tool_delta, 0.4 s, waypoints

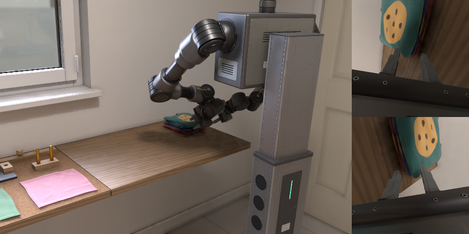R 196 619 1901, -65 61 45, -41 -79 46, 40. L 111 618 1825, -40 61 68, 40 79 -47, 40. Base. Camera 697, 1 31 95, 100 -3 0

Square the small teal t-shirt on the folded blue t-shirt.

R502505496502500501500 L498500498500500500505 B500500500
